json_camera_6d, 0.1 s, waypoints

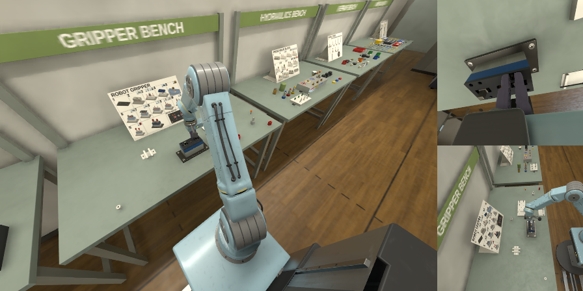R -147 -55 830, -1 68 73, 84 -40 38, 7. Base. Camera 664, 0 -68 -73
{"arm": {"position": [-0.147, -0.055, 0.830], "rotation": [-0.548, -0.613, 0.569, 0.836, -0.398, 0.377], "gripper": 0.007}, "base": [0.000, 0.000, 0.000]}

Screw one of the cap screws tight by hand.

{"arm": {"position": [-0.148, -0.057, 0.831], "rotation": [-0.154, -0.721, 0.676, 0.988, -0.109, 0.109], "gripper": 0.000}, "base": [0.000, 0.000, 0.000]}
